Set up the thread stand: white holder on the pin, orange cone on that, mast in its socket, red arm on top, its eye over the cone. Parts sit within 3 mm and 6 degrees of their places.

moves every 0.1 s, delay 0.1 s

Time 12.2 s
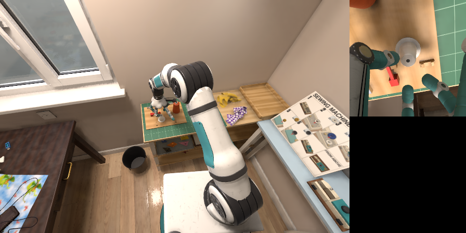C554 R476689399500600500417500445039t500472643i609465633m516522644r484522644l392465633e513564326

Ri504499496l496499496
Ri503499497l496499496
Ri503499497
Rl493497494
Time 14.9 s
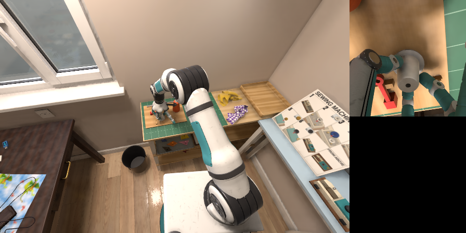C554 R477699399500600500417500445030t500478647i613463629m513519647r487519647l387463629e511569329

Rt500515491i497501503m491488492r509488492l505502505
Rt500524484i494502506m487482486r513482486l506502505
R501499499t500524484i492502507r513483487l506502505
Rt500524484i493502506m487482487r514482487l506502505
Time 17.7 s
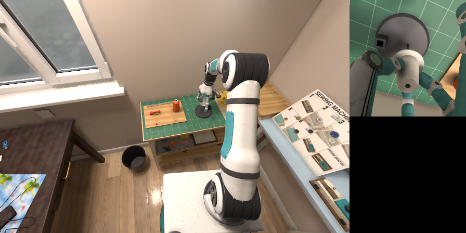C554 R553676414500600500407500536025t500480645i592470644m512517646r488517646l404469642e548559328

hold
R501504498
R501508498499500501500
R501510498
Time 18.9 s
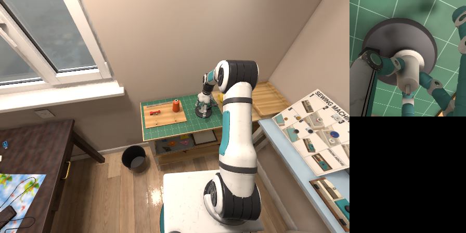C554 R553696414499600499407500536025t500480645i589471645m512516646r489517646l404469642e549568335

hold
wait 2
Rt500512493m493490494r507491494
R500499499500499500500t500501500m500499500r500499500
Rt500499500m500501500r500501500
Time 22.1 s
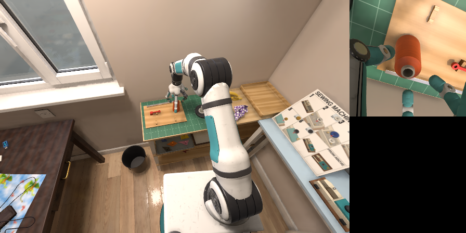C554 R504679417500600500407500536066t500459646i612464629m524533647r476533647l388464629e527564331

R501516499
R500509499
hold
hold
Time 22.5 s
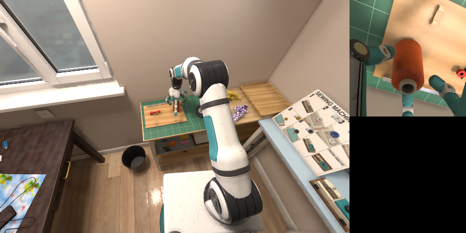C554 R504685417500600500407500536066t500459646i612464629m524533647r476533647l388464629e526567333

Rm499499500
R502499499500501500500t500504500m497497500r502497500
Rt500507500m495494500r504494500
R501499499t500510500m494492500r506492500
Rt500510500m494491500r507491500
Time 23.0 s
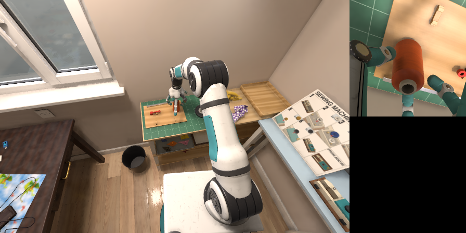C554 R504685417500600500407500537059t500463647i612464629m522530647r478531647l388464629e526567333

R501499499500499500500t500511500m494491500r507491500
R501499499t500504499i500500501m498496499r502497499l500500501
Rt500511494i498501502m494491494r505492495l503501503
Rt500520488i495502505m489484489r510485490l506502505
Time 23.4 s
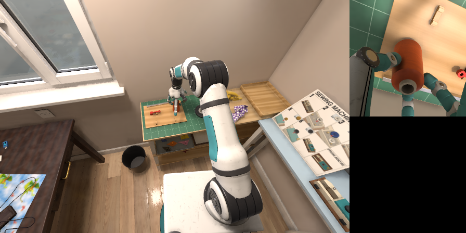C554 R504685417500600500407500536041t500471647i613463629m517523648r484523647l387463629e526567333

Rt500525485i494502505m486481487r513482488l506502505
Ri494502505l506502505
Ri494502505l506502505
Ri494502505l506502504
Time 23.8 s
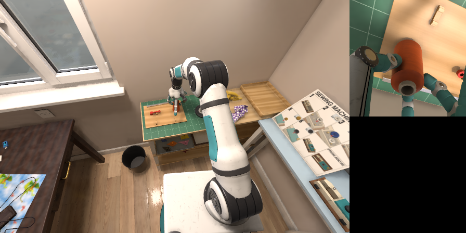C554 R504685417500600500407500536038t500473645i607466634m516522646r484522646l394466634e526567333

R501496499i494502504l506502504
R503486499i494502504l506502504
R507474498i493502504l507502504
R522465497i493502504l507502504
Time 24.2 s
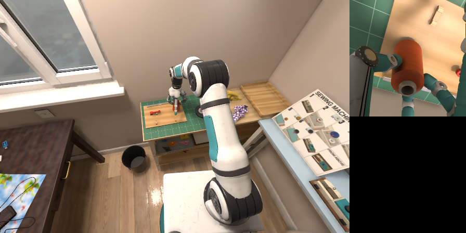C554 R505683416500600500407500536038t500473645i600468640m516522646r484522646l401468640e526566332

R539463496i494502503l507502504
R552467496i495501503l506502503
R558473496500500500500i496501502
R560479496
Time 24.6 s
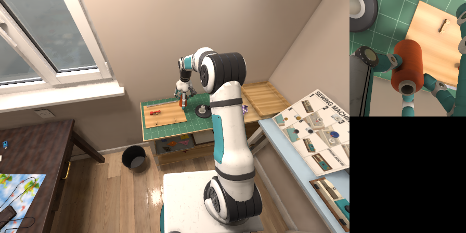C554 R519668415500600501407499537038t500474645i592470644m515522645r485522645l409470644e534557326

R560483497
R555490498
R546495499
R529501499
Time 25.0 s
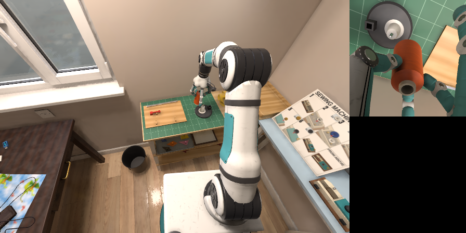C554 R545661414499600501407499536038t500474645i590471645m515522645r485522645l411471645e544552323

R515504499
R506503499
hold
hold
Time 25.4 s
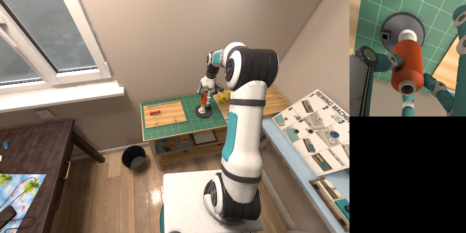C554 R553663414500600500407499536038t500474645i590471645m515522645r485522646l411471645e548553323

hold
R500499499
hold
R500499499
R500499499
R500499499
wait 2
R501506499
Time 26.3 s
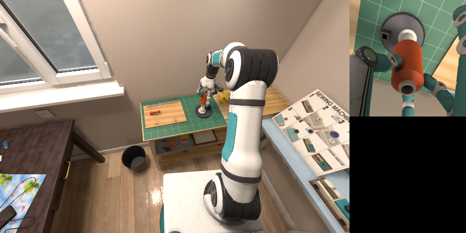C554 R553663414500600500407500537038t500474645i590471645m515522645r485522646l411471645e548553323

R501514499
R500521499t500523487i499500500m488481489r512481488
R500526499
R500529499
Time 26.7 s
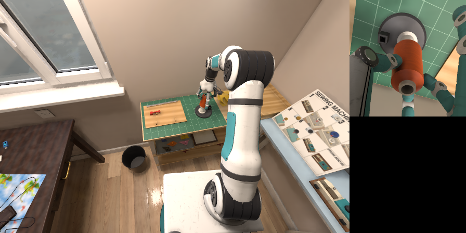C554 R553670414500600500407500536038t500474645i589471645m515522645r485522645l411471645e548555325

R501528499
R501521499
R501514499
R500506499
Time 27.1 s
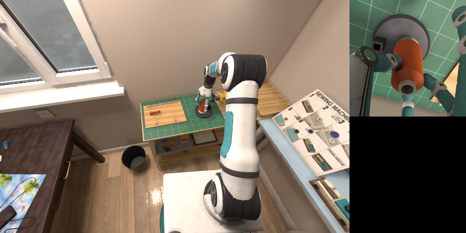C554 R553682414500600500407500536038t500474645i589471645m516522645r485522645l411471645e548560330

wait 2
R501499499t500518491m491486492r509486492
Rt500506498m497495498r503495498
Rt500499500m500501500r500501500
hold
Rm500501500r500501500
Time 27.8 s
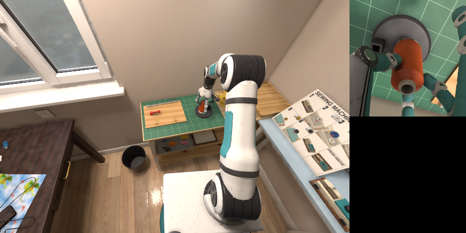C554 R553683414500600500407500536039t500472646i589471645m516522646r484523646l411471645e548561330

Rt500500499r499500500
Rt500498500m502502500r498502500
R499491499t500493500i508498496m505506500r495506500l492497496
R497478500t500492501i513496492l485495491
R483471504500501500500t500495501i513496492l484495490
R466472508500504500500i512496492l486496490
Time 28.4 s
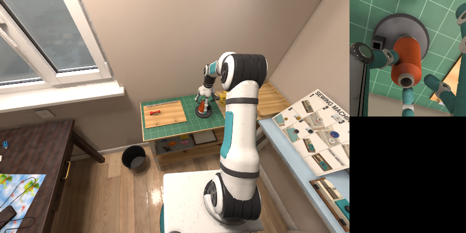C554 R552678414500600500407500537054t500465646i595469642m520528646r480528646l404469642e548559329

R451485513499514500500i509497494l490497493
R444501515499525501500i507498495l493498494
R443518516499531502500i506498495
R445527516499534502500i505498496l498499498
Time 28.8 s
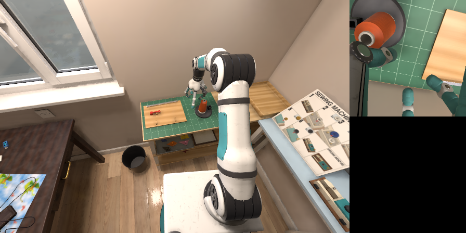C554 R533672420500600499417500555058t500463646i608465633m521530646r479530646l390464631e539561331

R446530516499533502500
R446530517499531502500
R446527517500527502500
R448524515500522502500
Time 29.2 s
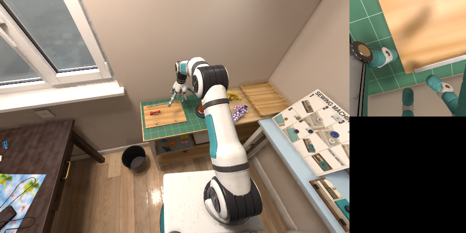C554 R508685428497600498454501589058t500463646i613463629m522530646r479530646l387463629e528577339

R458518512501515501500
R471513508501508501500
R485506504
hold
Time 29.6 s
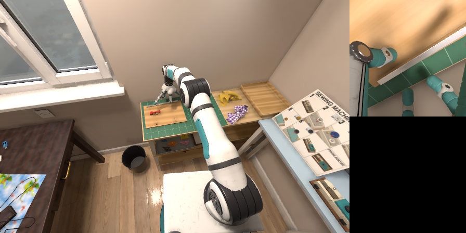C554 R489694433496600499476500597058t500463646i613463629m522530646r479530646l387463629e520593343

R501499499
hold
hold
hold
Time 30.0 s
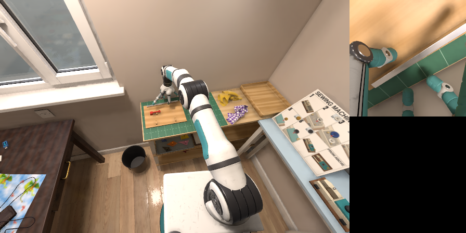C554 R488695434495600499477500597058t500463646i613463629m522530646r479530646l387463629e519594344

R502499499500501500500
R502498500
hold
hold
R501503499
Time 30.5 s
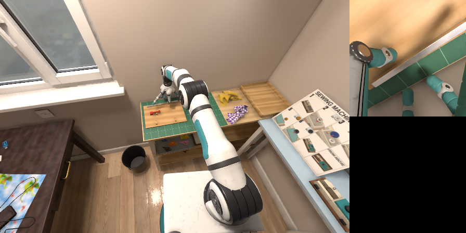C554 R488694434495600499477500597058t500463646i613463629m522530646r479530646l387463629e519594344

R501507500t500504500m498498500r501497500
R501510501t500507500m496495500r503495500
R501512501t500510500m494492501r505492501
R500512500t500511500m494491500r506491500
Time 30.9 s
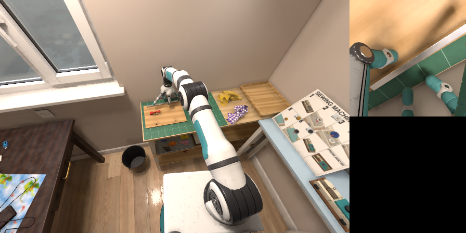C554 R488698435495600499477500597052t500467647i613463629m520528646r480528646l387463629e519597344

R500510499t500505500m496494500r506492500
R500508499t500504500m497496500r503496500
R501506499t500502499m499499499r501499499
R501503498t500508497i498501502m496495498r503496498l503501503
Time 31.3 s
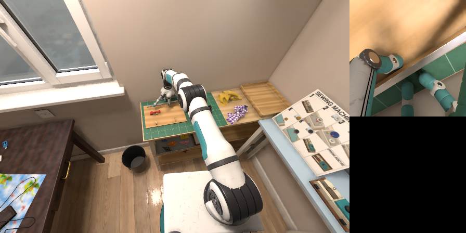C554 R488703435495600499477500597032t500476647i613463629m514520647r486519647l387463629e519601345

R501500499t500499500i500501500m500499500r501500500l499500500
Rt500503499i499501501m498497499r503497499l501500501
Rt500506497i497501503m496494497r504494497l503501503
Rt500508496i494502505r505493496l507502506
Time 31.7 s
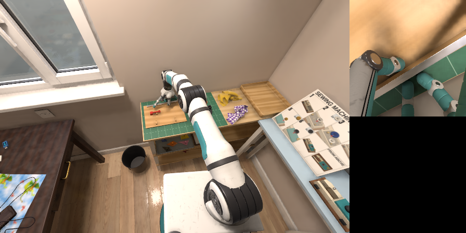C554 R488704435495600499477500597026t500480645i612464630m513517646r488518646l388464630e519602345

R500499499500500501500t500496503i502499498m502502502r498502502l498499498
R500500498t500493504l496499496
Rt500493504
Rt500495502m501502501r497504502
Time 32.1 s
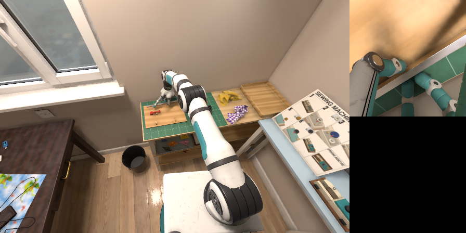C554 R487704435495600499477500597022t500482645i611464631m512516646r489515645l390464631e519601345

Rt500495502r497504502
hold
Rt500499501m499499500r501499500
Rt500504501m497496500r504495500
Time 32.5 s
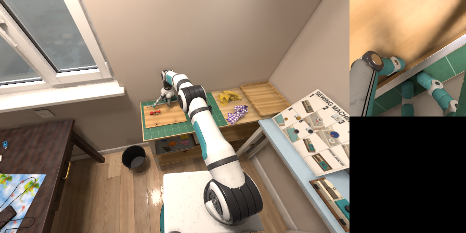C554 R487704435495600499477500597027t500480646i613463629m513517647r486519647l387463629e519601345

Rt500507501m495493500r506492500
R501501499t500503501m498497500r504495500
Rt500506496i498501502m496495496r504493495l502501502
Rt500514490i496501504m492489491r509487489l505502504
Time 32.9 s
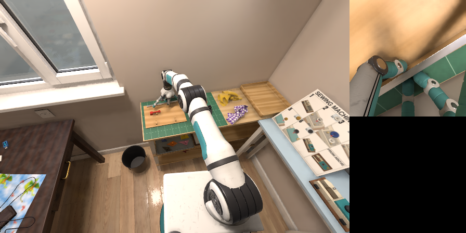C554 R487704435495600499477500597017t500485647i613463629m509513647r490515648l387463629e519602346

Rt500521483i494502505m488483485r513481483l506502505
Rt500519486i494502505m490484487r511484487l506502505
Rt500519487i494502505m490483488r509484489l506502505
Ri494502505l506502505
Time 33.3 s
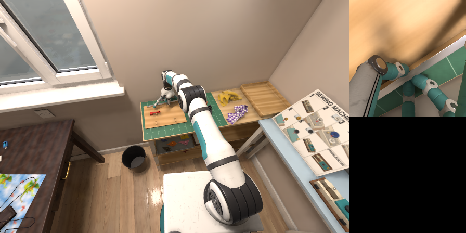C554 R487704435495600499477500597009t500489643i607465634m507511644r494511644l393466634e519602345

Ri494502505l506502504
Ri494502504l507502504
Ri497501502m490483487l507502504
R502492498500501501500m491482487l507502504
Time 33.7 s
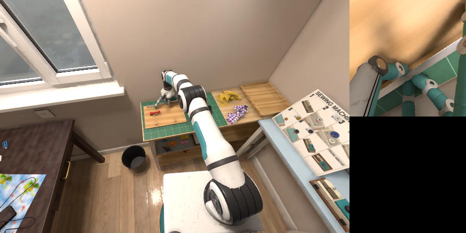C554 R487704435495600499477500597009t500489643i601467640m507511644r494511644l401468639e519602345

R503480497499502502500i497501502l506502503
R508471490495509505500t500519486r508485490l506502503
R513470476489520509500
R516473465483529513500
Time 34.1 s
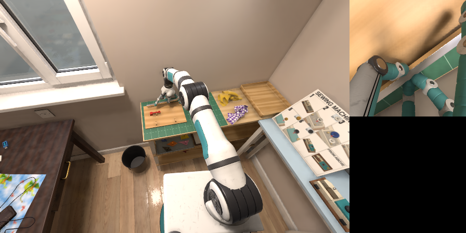C554 R489697433491600496484502599009t500489643i597468642m507511644r494511644l408470643e521595344

R516474460478534515500
R515475461476536515500
R513474465475537515500
R511473471475537515500
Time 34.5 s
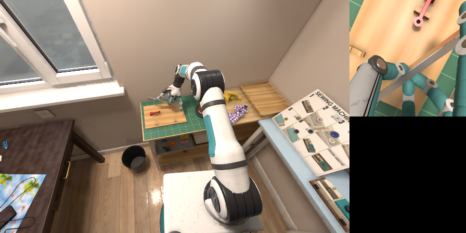C554 R494686416464591479528532591008t500489643i596469642m507511644r494511644l410471644e531580341

R511473477475537515500m491481486r507486491l501500501
R512473483475536516500
R514472488475536516500
R516473495475536517500
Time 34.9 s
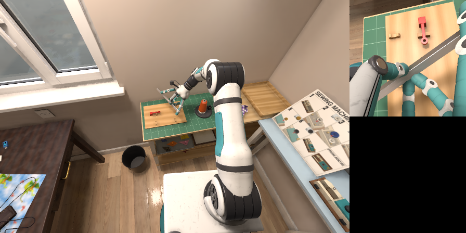C554 R497676407436574477555564553008t500489643i596469642m507511644r494511644l410471645e542570337

R518473501475535517500
R523474506476534518500
R527475510476534519500
R533477513476534520500m492480486r506486491
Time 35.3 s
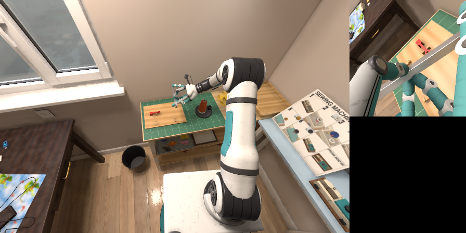C554 R503663406412548496548587493008t500489643i596469642m507511644r494511644l411471645e552564332

R538479515477534521500
R543482515478534522500
R547484515479533523500
R551488513479532524500
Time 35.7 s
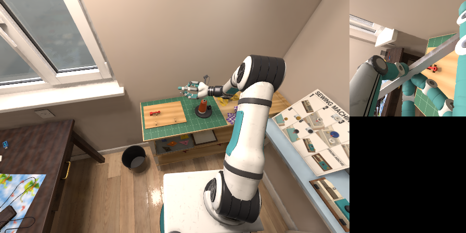C554 R520652415410522537496582443008t500489643i596469642m507510644r494511644l411471645e561560328

R555491511480532525500
R558495506481532526500
R558499500482532527500t501520485m492479485r505487492
R553503495483530527500
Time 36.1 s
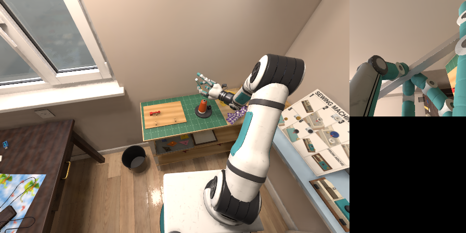C554 R545648421432508573439549438008t500489643i596469642m507510644r494511644l411471645e568558323

R545507490484527526500
R532511488488521521500
R517513491492513513500
R505511496496506506500
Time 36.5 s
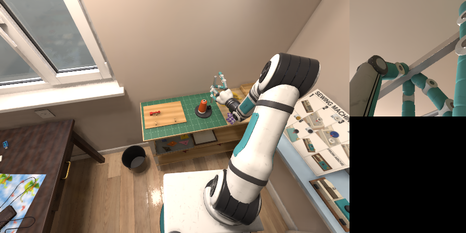C554 R566651418463506593407506463008t500489643i596469642m507510644r494511644l411471645e571555320

R500505498
hold
Rt501520485m492479485r504487493
hold
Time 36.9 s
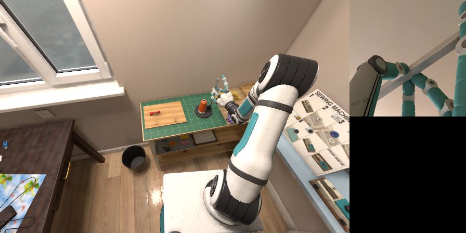C554 R568654417468508594405500468008t500489643i596469642m507510644r494511644l411471645e571556320

hold
hold
R499499499
hold
R499499499
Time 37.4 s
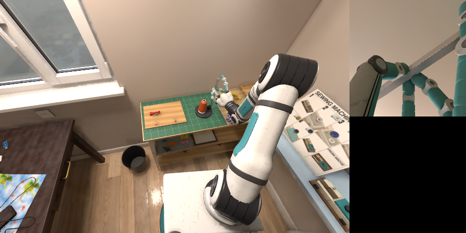C554 R568654417468508594405500467008t500489643i596469642m507510644r494511645l411471645e571556320

Rt501521484m493478484r503487493
hold
hold
R499501499
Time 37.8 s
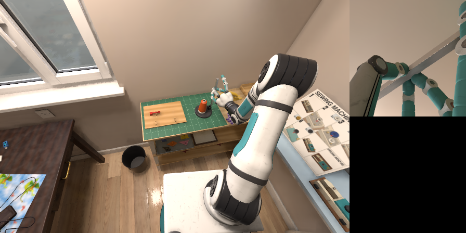C554 R567654417468508594405500467008t500489643i596469642m507510644r494511645l411471645e571556320

R498503499t501521484r502488494
R499503499
R500502499
R500502499
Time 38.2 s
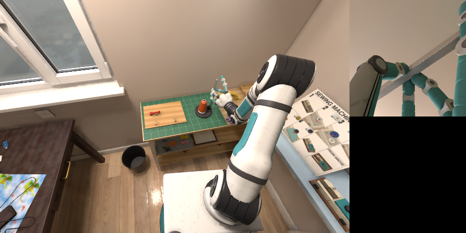C554 R567656417468508594405500467008t500489643i596469642m507510644r494511645l411471645e571557321

R500503499
R500503499
R500504499
R500507498
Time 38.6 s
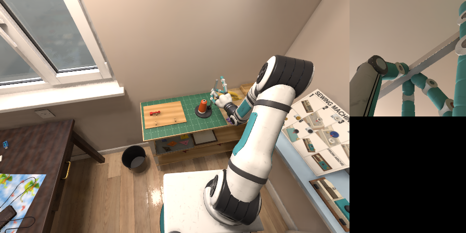C554 R567657417468507594405500467008t500489643i596469642m507510644r493511645l411471645e571558322

R500499499
hold
hold
hold
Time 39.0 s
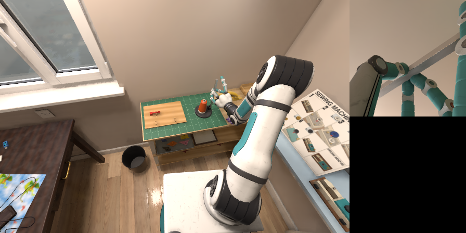C554 R567657417468508594405500467008t500489643i596469642m506510644r493511645l411471645e571558322

R500499498
hold
R500498499t501521484m494477484r502488494
R500495499
R500492499
R500493499t501522484r502489495
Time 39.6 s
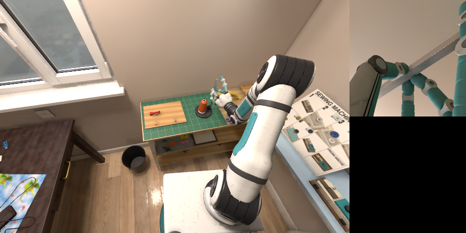C554 R567656417468508594405500467008t500489643i596469642m506510644r493511645l411471645e571557322

hold
hold
hold
R502500500501497503500
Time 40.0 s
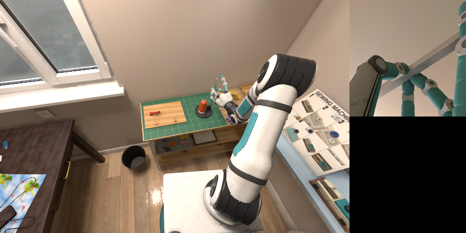C554 R567655417468508594405500467008t500489644i596469642m507510644r493511645l411471645e571556321

R503501500502495505500
R502500500
R500499500501499501500
hold
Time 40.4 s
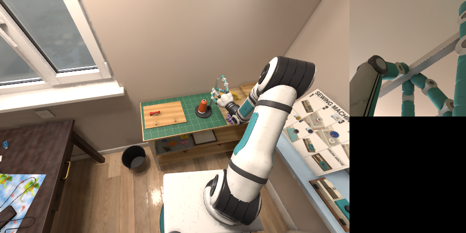C554 R567655417463505593407497463008t500489644i596469642m507510644r493511645l411471645e573559322

R500499498
hold
R500501500
R499503501t501522483m495477484r501489495
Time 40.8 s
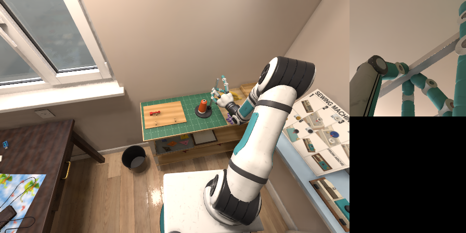C554 R567655417463504593407496463008t500489644i596469642m507510644r493511645l411471645e573559322

R499503500
R499503499
R500504498
R500504499
